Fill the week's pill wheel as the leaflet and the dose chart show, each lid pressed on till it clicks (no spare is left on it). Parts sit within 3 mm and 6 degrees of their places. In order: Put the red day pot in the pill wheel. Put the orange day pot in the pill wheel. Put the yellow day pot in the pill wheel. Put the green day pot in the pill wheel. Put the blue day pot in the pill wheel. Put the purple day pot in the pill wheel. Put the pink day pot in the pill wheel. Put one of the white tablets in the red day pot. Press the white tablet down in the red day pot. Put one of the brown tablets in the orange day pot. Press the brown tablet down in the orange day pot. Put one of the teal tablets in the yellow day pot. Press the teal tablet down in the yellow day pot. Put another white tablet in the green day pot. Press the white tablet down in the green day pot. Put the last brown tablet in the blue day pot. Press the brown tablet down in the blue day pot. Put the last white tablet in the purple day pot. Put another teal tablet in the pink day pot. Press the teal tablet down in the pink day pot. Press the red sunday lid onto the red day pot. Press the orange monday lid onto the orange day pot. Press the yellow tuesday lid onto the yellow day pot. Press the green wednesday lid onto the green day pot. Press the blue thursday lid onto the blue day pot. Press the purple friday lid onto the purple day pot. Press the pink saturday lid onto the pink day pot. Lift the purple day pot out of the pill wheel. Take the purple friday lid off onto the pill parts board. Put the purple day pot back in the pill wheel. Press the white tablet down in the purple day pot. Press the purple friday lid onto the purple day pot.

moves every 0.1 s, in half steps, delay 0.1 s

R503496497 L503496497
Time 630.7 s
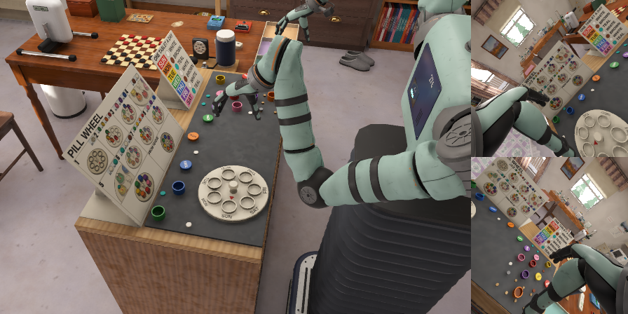C546 R547640529500600500402500522081t513490603i518589604m503589605e621544517 L502637426500600500597500478081t513510603i518411604m503411605e546648377

L502496499500502500500
L502496507498508501500
L502494519495516505500e465474475
L500494527490526506500e445456458
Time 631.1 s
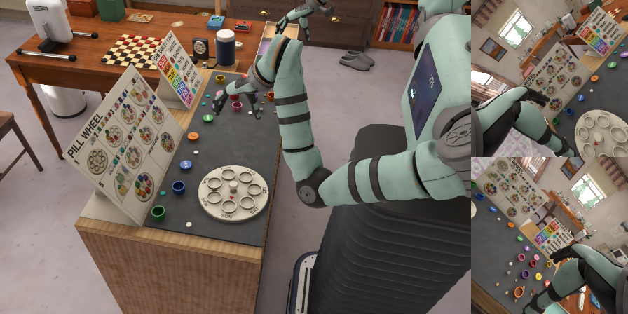C546 R547640529500600500402500522081t513490603i518589604m503589605e621544517 L502637428499600498596500473081t513510603i518411604m503411605e545648376

L494500525485532502500e433436446
L485510513482534500500e427414435
L469518490478530497500e429394419
L448520458480520491500e438376411
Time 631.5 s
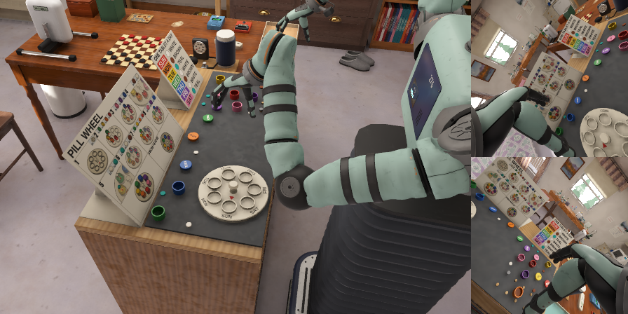C546 R547640529500600500402500522081t513490603i518589604m503589605e621544517 L499639432495599485588497452081t513510603i518411604m503411605e531634365

L426510424484508488500e453362400
L406490395495494488500e474356395
L393468373507484489500e498360392
L392446362517476496500e517372397
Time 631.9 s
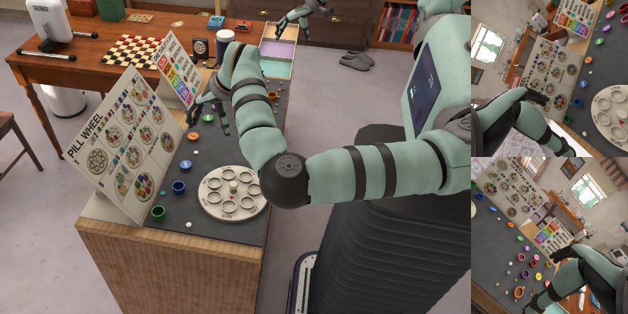C546 R547640529500600500402500522081t513490603i518589604m503589605e621544517 L481640414502597476586486451081t513510603i518411604m503411605e521605344

L402430361524472502500e530394411
L418424371525474506500e537414425
R502498499 L437432390522476510500e535438443
L458446420518482509500e529462458
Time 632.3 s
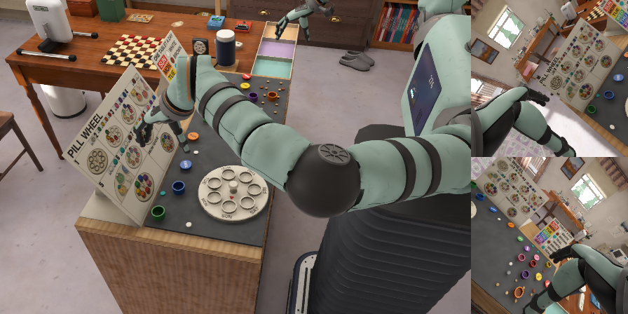C546 R547640528500600500402500522081t513490603i518589604m503589605e621544517 L460624383503600495595496469081t513510603i518411604m503411605e529578321

L478468455511490507500e516482477
L492486484e506496491
Le500498502
hold
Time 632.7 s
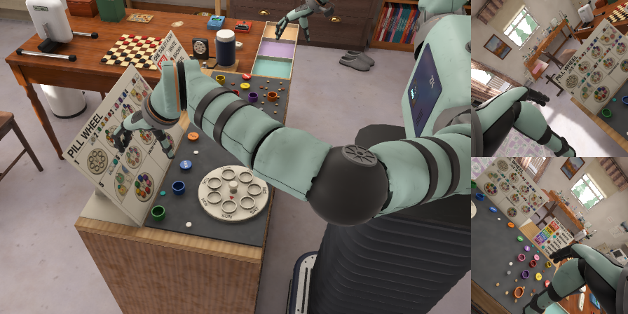C546 R547640529500600500402500522081t513490603i518589604m503589605e621544517 L456620377500600500596500473081t513510603i518411604m503411605e532576318

hold
hold
L505498497
L505496497
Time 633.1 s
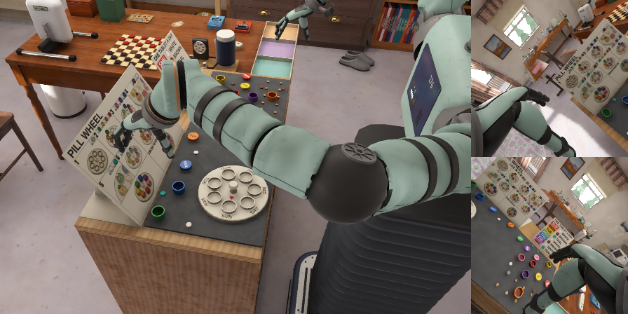C546 R547640529500600500402500522081t513490603i518589604m503589605e621544517 L456620378500600500596500473081t513510603i518411604m503411605e532575318

L505496497
hold
hold
L502496499
R501494502501502502500
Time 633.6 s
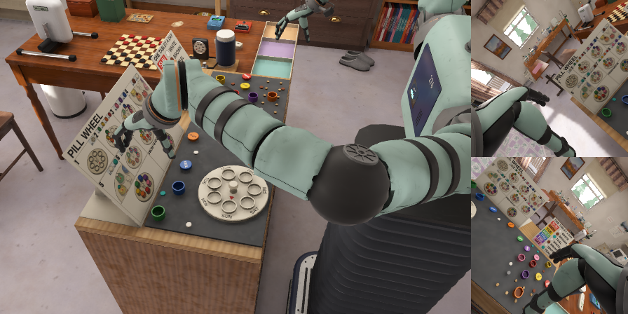C546 R547640529500600500402500522081t513490603i518589604m503589605e621544517 L457620377500600500596500473081t513510603i518411604m503411605e532575318

R501488515501506504500
R500478533502512507500
R502470550504518509500e526508511
R503464565503524513500e540520522
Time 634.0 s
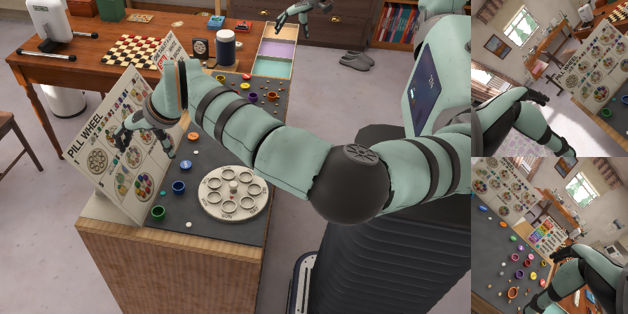C546 R546636536495600502405495530081t513490603i518589604m503589605e626546519 L457620377500600500596500473081t513510603i518411604m503411605e532575318

R504462577501528515500e548532530
R507468582498532516500e551544535
R508476584494536515500e548554541
R507488580490536514500e538566544
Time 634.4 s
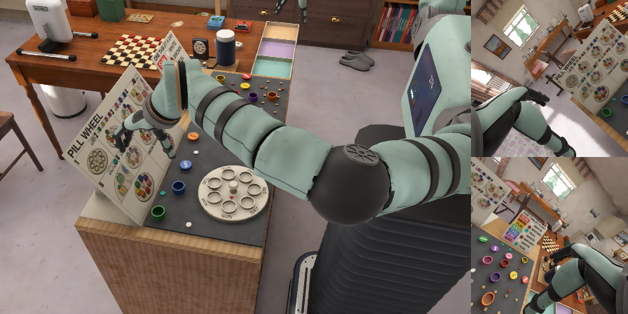C546 R547630551485599502414486549081t513490603i518589604m503589605e634551524 L457620377500600500596500473081t513510603i518411604m503411605e532575318

R499502570487534511500e525576547
R487518554484532508500e507582547
R471528536483528504500e485582546
R454534518482520500500
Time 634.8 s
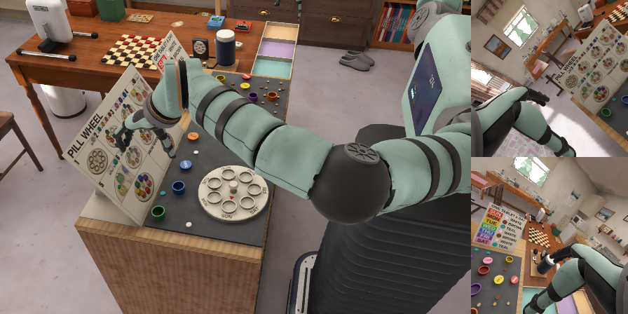C546 R545632565478597495430488570081t513490603i518589604m503589605e640567534 L457620377500600500596500473081t513510603i518411604m503411605e532575318

R439532497483514496500e442570533
R425526477486510490500e424556525
R414512462493504488500e410538515
R412496456499500487500e402520505
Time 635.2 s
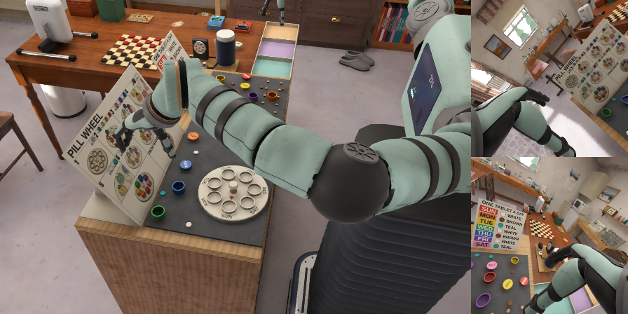C546 R530640564482597484437501578081t513490603i518589604m503589605e628581541 L457620378500600500596500473081t513510603i518411604m503411605e532575318

R417482451503496486500e404504495
R424466450509496488500e411490486
R431456452513496489500e416480479
R442450459515496489500e426474476
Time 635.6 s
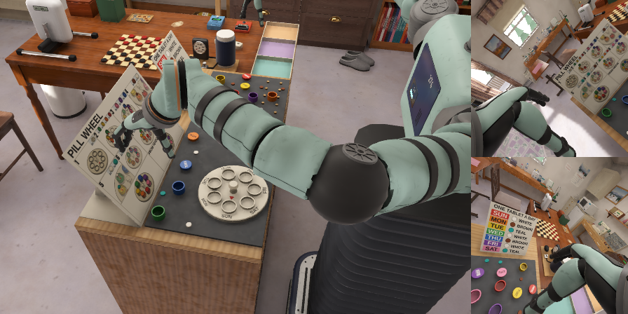C546 R513636554493599487436505576081t513490603i518589604m503589605e608583540 L457620377500600500596500473081t513510603i518411604m503411605e532575318

R453446466515498491500e436472474
R464450471514498493500e450474475
R474460479513498497500e464476479
R485470486509500498500
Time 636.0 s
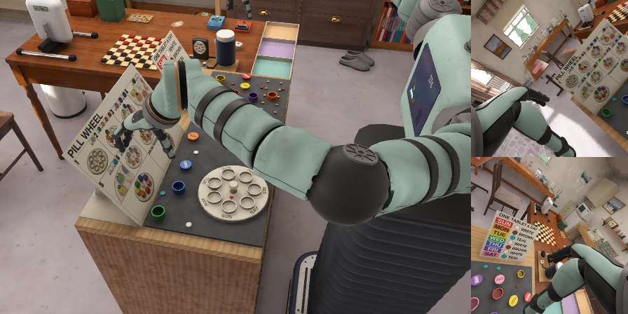C546 R503626547499600497434502575081t513490603i518589604m503589605e594577535 L457620377500600500596500473081t513510603i518411604m503411605e532575318

R496482493504500499500
hold
hold
hold
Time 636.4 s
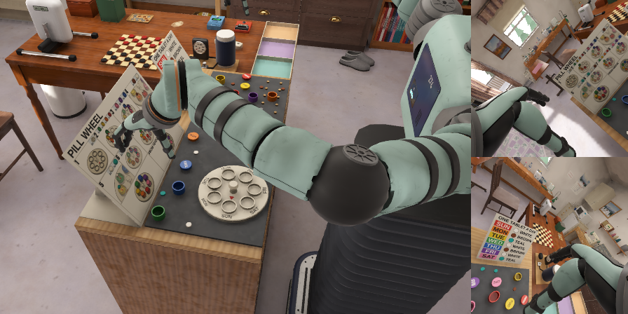C546 R501623546500600500434500575081t513490603i518589604m503589605e592574533 L457620377500600500596500473081t513510603i518411604m503411605e532575318

hold
hold
R505494497
hold
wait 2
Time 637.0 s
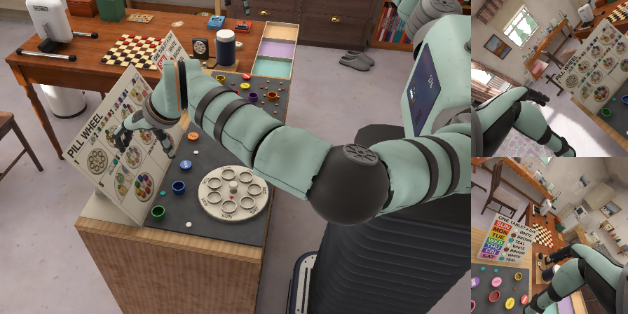C546 R502623546500600500434500575081t513490603i518589604m503589605e592574533 L457620377500600500596500473081t513510603i518411604m503411605e532575318

R502498499 L502498499
R500504498e494512499 L502504499e496514501
R500514498e493526502 L502514499e494528501
R502522499e495538503 L502524499e494540501
R502528499e497546505 L502530500e492546500
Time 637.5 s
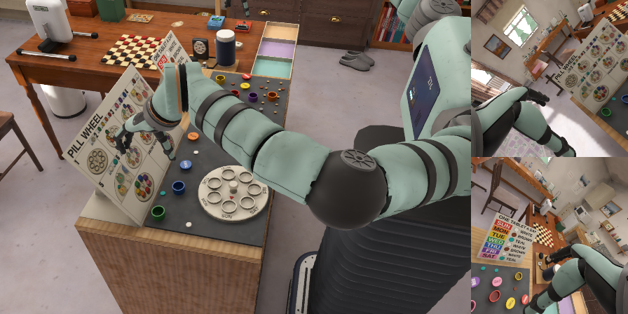C546 R502625546500600500434500575081t513490603i518589604m503589605e592577533 L457622377500600500596500473081t513510603i518411604m503411605e532578317

R502538499e495554505 L502540499500500498500e492554500
R500542498500500500500e495554505 L500542498e492554498
R502554499e492562506 L502552499e490562498
R502548499e494558507 L502548499e490558498
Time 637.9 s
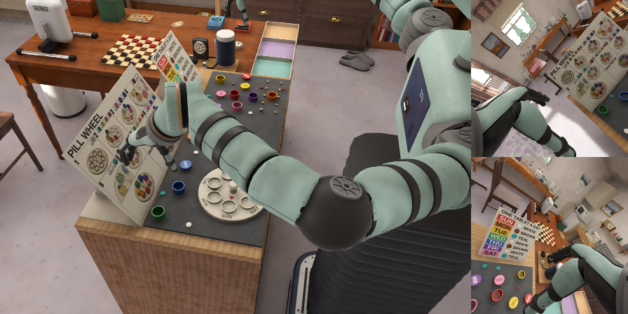C546 R501634546500600500434500575081t513490603i518589604m503589605e592588535 L457632377501600500596499473081t513510603i518411604m503411605e530589316

R502544499e494554507 L502542499e490554498
R502532499e493544504 L502532499e492544500
R502530499e493542504 L502532499e492542500
R502536499e493544504 L502536499e490544500
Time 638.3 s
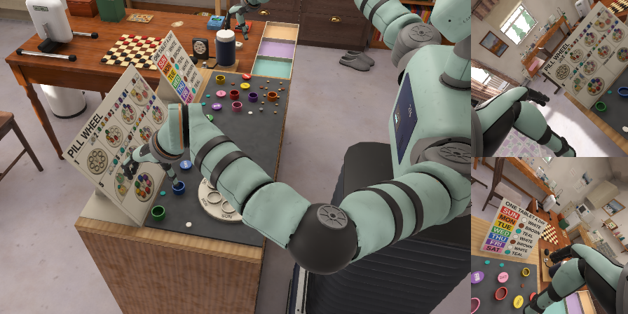C546 R501644546500600500434500575081t513490603i518589604m503589605e592599536 L457642377501600500596499473081t513510603i518411604m503411605e529600315

R502534499e493542504 L500534498e490544500
R502538499e493548504 L502538499e490548500
R500540500e492552506 L502542499e488552497
R500542498e492554506 L500542500e488552499
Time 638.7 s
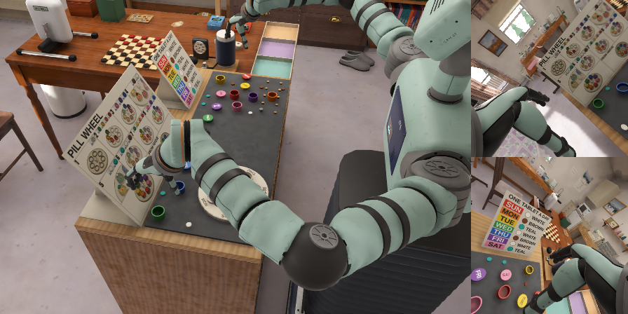C546 R501653546500600500434500575081t513490603i518589604m503589605e591609538 L457651377501600500596499473081t513510603i518411604m503411605e527610314

R502542499500500498500e492552506 L502542500e488552499
R502538499e492548506 L502538499e488548497
R502538499e492548506 L502538499e488548497
R502540499e494552507 L502540499e486552499
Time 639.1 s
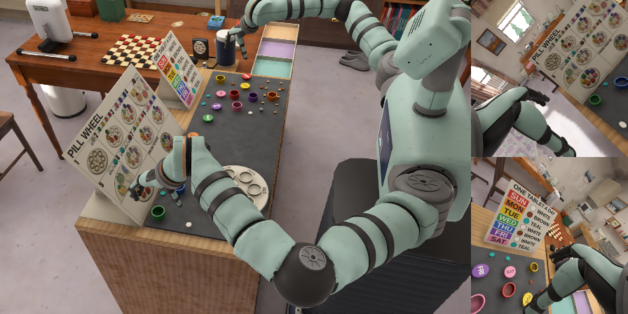C546 R501663546501600500434501575081t513490603i518589604m503589605e591620539 L456661377501600500596499473081t513510603i518411604m503411605e526621312

R502542500e494554509 L502544499e486554497
R502540499e494552507 L502542499e486554499
R502540499e494552507 L502540499e486554499
R502540499e492552506 L502540499e486554499
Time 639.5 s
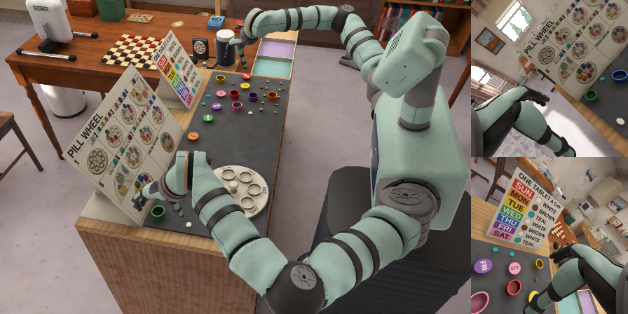C546 R501673546501600500434501575081t513490603i518589604m503589605e590631541 L456671377501600500596499473081t513510603i518411604m503411605e524633311

R502538500e494552507 L502538499e486552499
R502540499e492554506 L502540499e486554499
R502540499e494554507 L502538499e486554499
R502534499e494550507 L502534499e486550499
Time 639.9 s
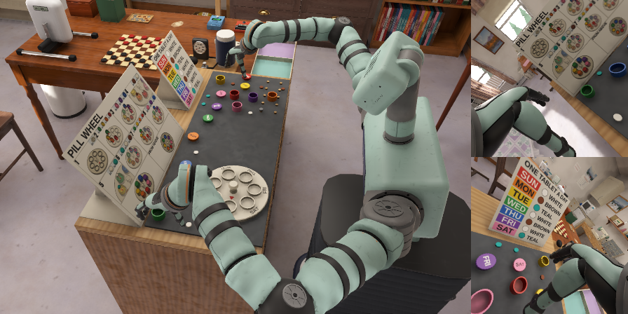C546 R501684546501600500434501575081t513490603i518589604m503589605e590645543 L456681377501600500596499473081t513510603i518411604m503411605e521647309

R504526499500500502500e494548507 L504528499e486548499
R504520499e495546505 L505522497e486546499
R505514497e493536504 L504512499e487536501
Re493524502 L504504499e491522504
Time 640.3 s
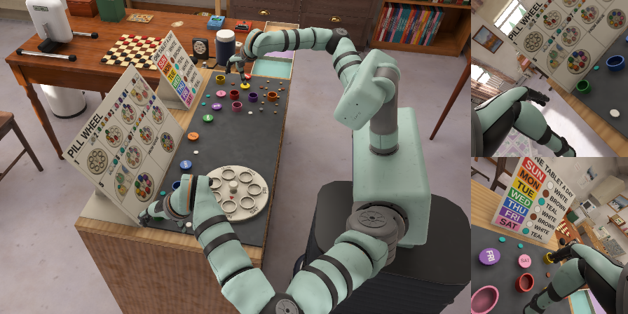C546 R501690546500600500434500575081t513490603i518589604m503589605e590654545 L457688377501600500596499473081t513510603i518411604m503411605e519656308

R504496499 L505496497500500502500e495510503
L504498499e495508503
Le495504505
hold
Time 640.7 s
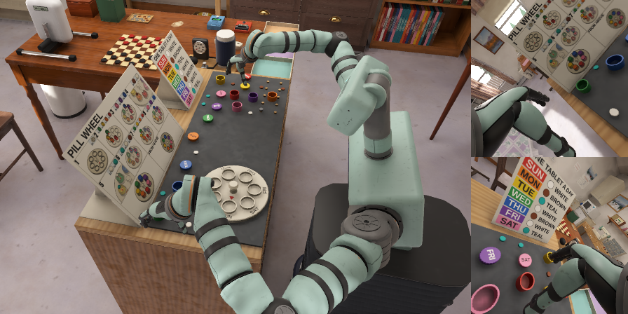C546 R502690546500600500434500575081t513490603i518589604m503589605e591654545 L457687377499600500596501473081t513510603i518411604m503411605e519657308

hold
R500498498t500505501i500495501m500495500
R500496498t500510501i500490501m500489500
R500494500t500511501i500488501m500488500
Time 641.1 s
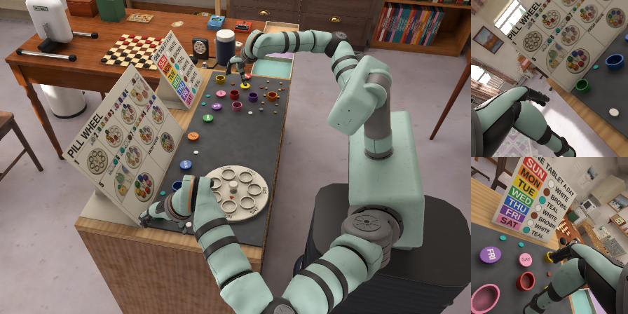C546 R502690546500600500434500575081t513490604i518588605m503589605e590654545 L457687377500600500596500473081t513510603i518411604m503411605e519657308

R498494501t500513500i500488500m500488500
R496496501t500511500i500489500m500488500
R496496501t500504500i500498500m500498500
R495496503t501519498i500488499m500493499
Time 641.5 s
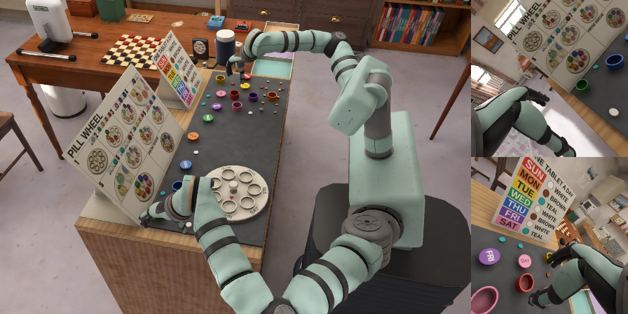C546 R501689546500600500434500575056t513505605i518573606m504574605e589655545 L457687377500600500596500473081t513510603i518411604m503411605e519657308

R495498503t500504500i500497500m500497500
R495508503t500514498i500491499m500494499 L502498499
R495520503t499495500i500502500m500499500
R498534501
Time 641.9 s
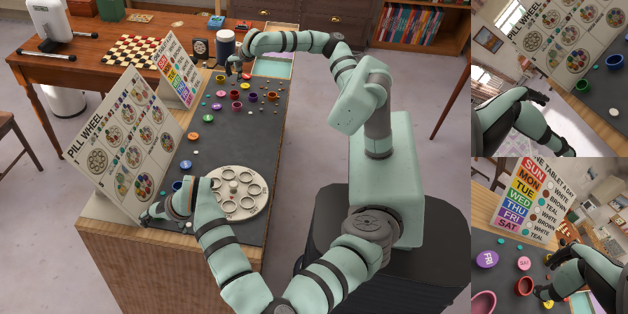C546 R499690547500600500434500575039t513515604i518566605m504568605e588655545 L457687377500600500596500473081t513510603i518411604m503411605e519657308

R500544500t500493501
R500544500i500502500
R500538500
R500524498
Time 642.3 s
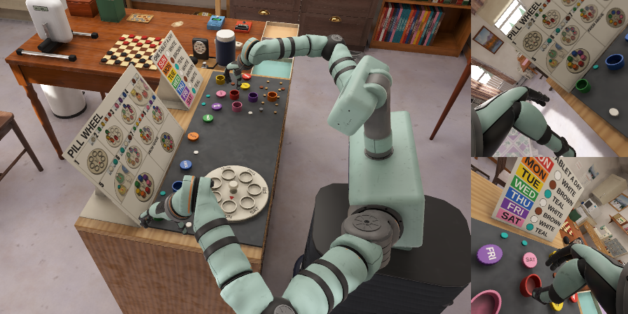C546 R499699548501600500434500575045t513511604i518567605m504568605e588658545 L457688377500600500596500473081t513510603i518411604m503411605e519657308

R502512499
R502504499
R502500499
hold
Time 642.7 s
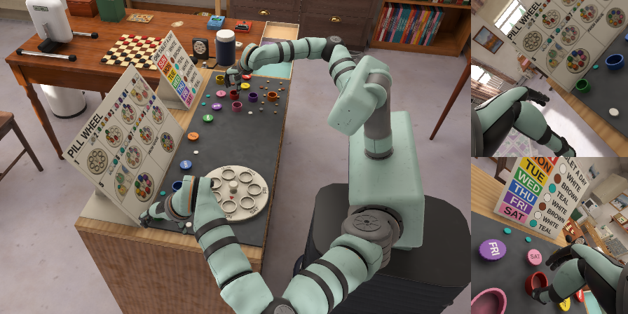C546 R498703548500600500434500575045t513511605i518568605m504568605e588659545 L457688377500600500596500473081t513510603i518411604m503411605e519657308

hold
R506500499
R510504500
R508514502
R504522501t500503500i500497500m500498500
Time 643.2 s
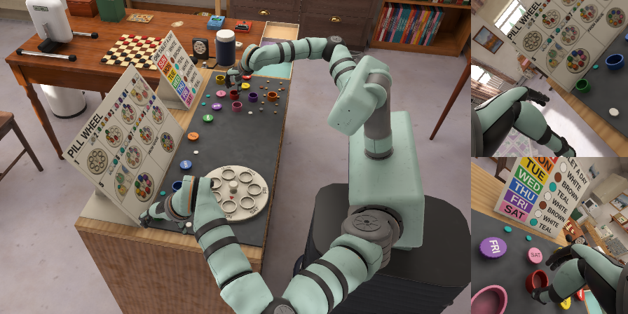C546 R499704548500600500434500575045t513511605i518568605m504568605e589659545 L457688377500600500596500473081t513510603i518411604m503411605e519657308

R502522499t500506500i500495500m500496500
R500516498i500495500m500496500
R500506498t500505500i500495500m500496500
Rt500504500i500495500m500496500
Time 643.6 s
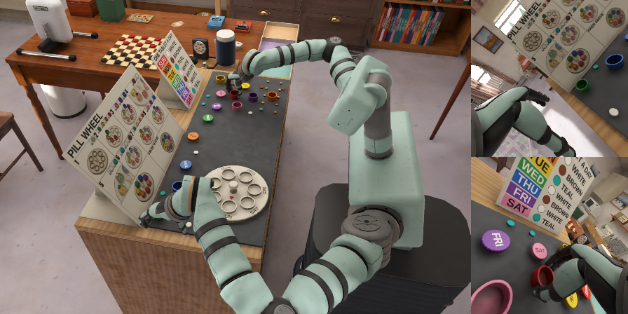C546 R499709548500600500434500575038t513515605i518564605m504565605e589660546 L457688377500600500596500473081t513510603i518411604m503411605e519657308

Rm500496500
Rt500506499m500499500
R502494499t502520494i500489497m500496498
R501478496t503532488i499481494m500492497
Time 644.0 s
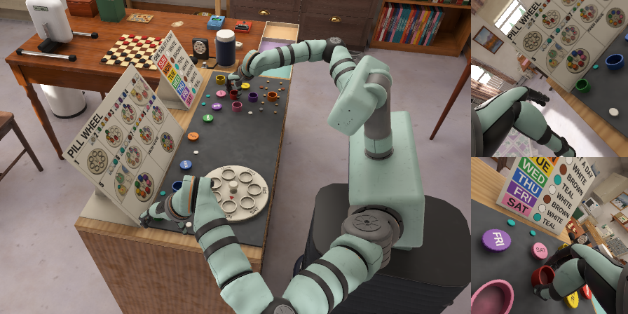C546 R500709548500600500434500575033t513516605i518561605m504562605e589660546 L457688377500600500596500473081t513510603i518411604m503411605e519657308

R502462490500498502500t503529489m500491497
R501452478500496502500t502527490i499480494m500489497
R501448463500492500500t502525491i499481494
R499450444500486500500t502523493i500483496m501490498
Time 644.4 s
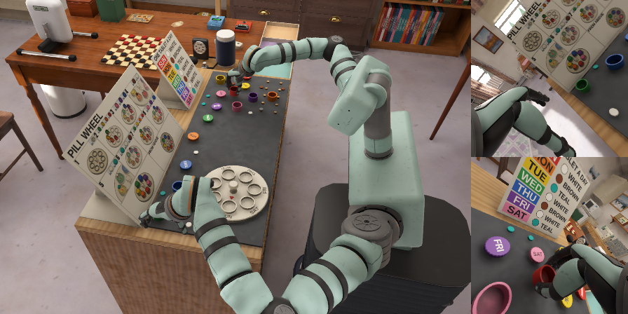C546 R500703546500600500433500574030t513520604i518561605m503563604e589658545 L457688377500600500596500473081t513510603i518411604m503411605e519657308

R499458428500484500500t502521494i500485496m501492498
R499470411500480500500t501517495i500487497m501494499
R498480399500476500500t501514497i499490498m500495499
R498488392500474498500t500511498i499492498m500496499
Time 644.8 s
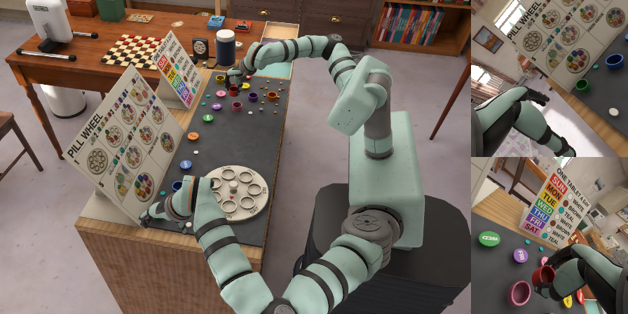C546 R499694531499600500424499565030t513519604i519561605m504562605e586657545 L457688377500600500596500473081t513510603i518411604m503411605e519657308

R498494390499474498500t500510498
R499496388498476500500i499493499
R499498388498476500500t501514497i499492498
R498498390498474500500t502517496i499490498m500494499
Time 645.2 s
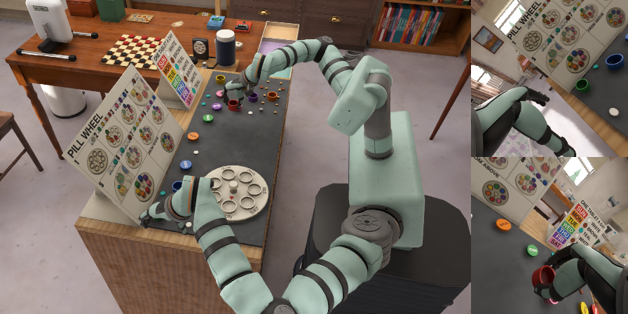C546 R499693507500600501413500550031t512518604i518560605m503562605e576658542 L457688377500600500596500473081t513510603i518411604m503411605e519657308

R498496390500474500500t502518495i500488497
R498496390500474500500t502519495i500487497m500493498
R498498390498474501500
R500498391498474501500t502518496i499488497
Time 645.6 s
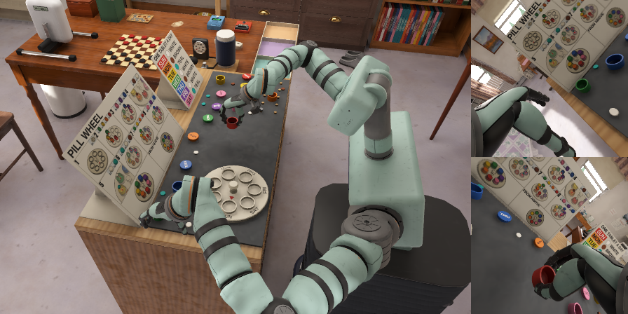C546 R498693482500600501405500532030t513519604i518560605m503562605e562659536 L457688377500600500596500473081t513510603i518411604m503411605e519657308

R500496391498476500500t502517496
R498496390500476500500i499489498m501494499
R498498390500474500500t501516496i499490498
R500496391498474500500m501495499
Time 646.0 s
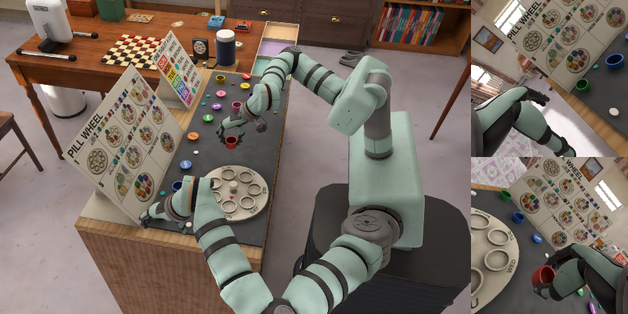C546 R497693458500600501401500513030t513518604i518560605m503562605e547659524 L457688377500600500596500473081t513510603i518411604m503411605e519657308

R500496393498474501500t501514497i499491498
R500498393498474501500t501513497
R500498393498474501500i500492498
R500504401498476501500t500512498m500496499e461526424
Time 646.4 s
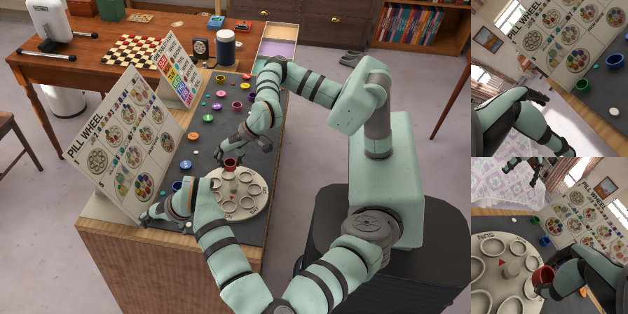C546 R497693434500600501400501494031t513518604i517561605m504562605e534658508 L457688377500600500596500473081t513510603i518411604m503411605e519657308

R501512414498480500500e468532430
R501520430498484501500t501513497
R500526449498486501500
R500526467
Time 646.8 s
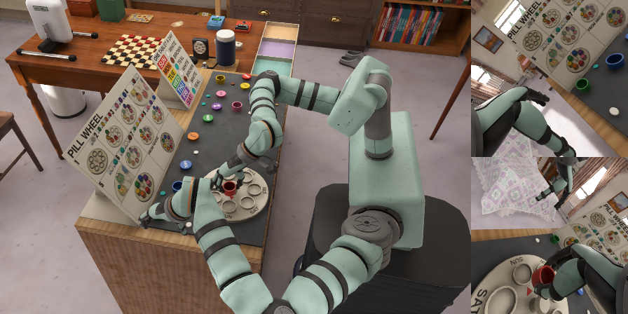C546 R496696414500600501402501478031t513518605i518560605m504562605e527663492 L457688377500600500596500473081t513510603i518411604m503411605e519657308

R500522482498496501500t501515497i499491498m500495498
R501514494t501516496i499490498m500494498
R502508500500498500500
Rt501517496i500489498
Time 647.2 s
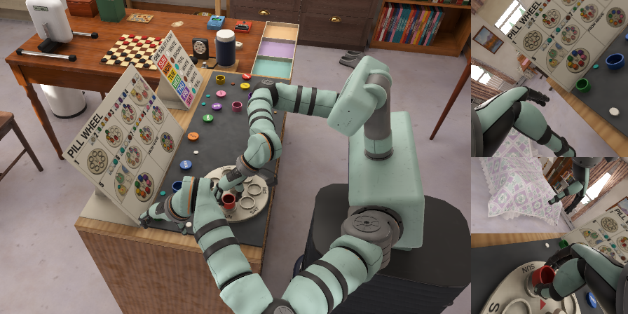C546 R496702409500600500403500474031t513518604i518560605m503562605e526667489 L457688377500600500596500473081t513510603i518411604m503411605e519657308

hold
hold
Rt501516496
Rt501515497i499491498
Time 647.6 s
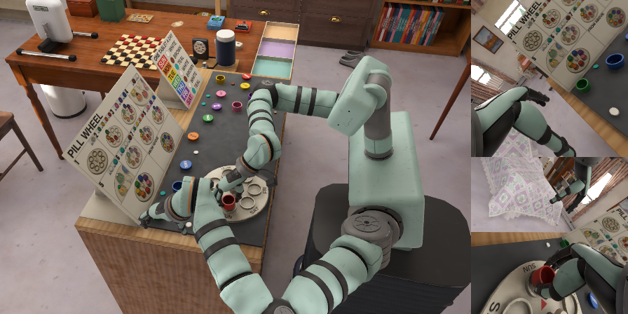C546 R496702409500600500404500473030t513518604i518560605m503562605e526668489 L457688377500600500596500473081t513510603i518411604m503411605e519657308

R503496505t501514497m501495499
hold
Rt501513497i499492498
hold
hold
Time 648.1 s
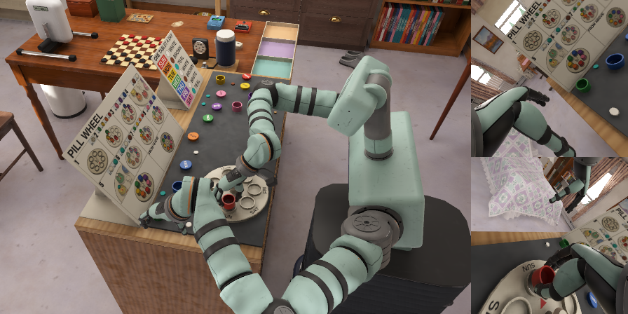C546 R496702409500600500404500474031t513518604i518560605m504562605e526668489 L457688377500600500596500473081t513510603i518411604m503411605e519657308

R504504501500492500500
R505510503500482500500t501514497i500491498
R505508505500472502500t501515497
R503504503500466500500
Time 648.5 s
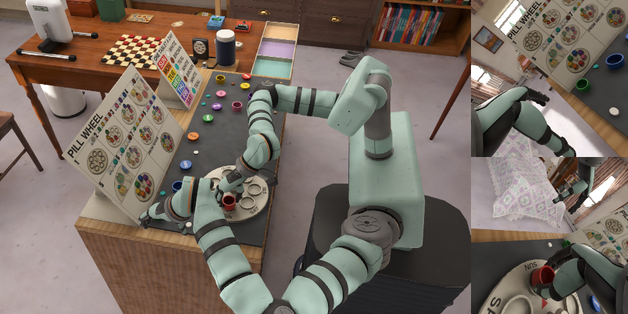C546 R496704409500600500406501467031t513518604i518560605m504562605e526670490 L457688377500600500596500473081t513510603i518411604m503411605e519657308

R503502503500462500500
R504502501500462500500t501511498i499493499m500496499
R504502501500466500500t500504500i500498500m500499500
R503504503498470500500t500499500i500501500m500501500
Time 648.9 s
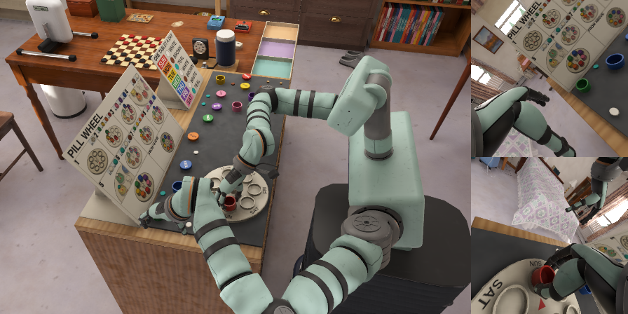C546 R497705410500600500418500443031t513518605i518560605m504562605e528677494 L457688377500600500596500473081t513510603i518411604m503411605e519657308

R503504503498482500500t500499500i500501500m500501500
Rt500498500i500502500m500502500
R502498500t500498500i500502500m500502500
R502498500t500494500i500506500m500506500
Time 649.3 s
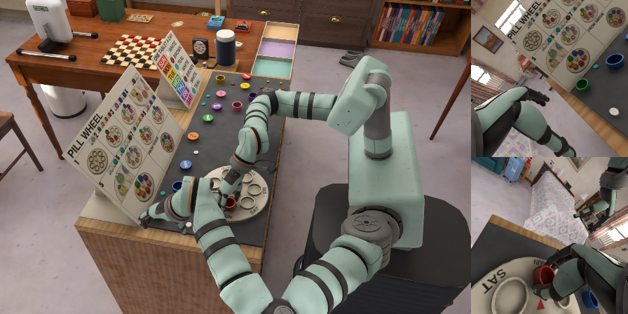C546 R497706410500600500427500431035t513516605i518562606m504564605e529680496 L457688377500600500596500473081t513510603i518411604m503411605e519657308

Rm500504500
hold
R504494501
R504486501
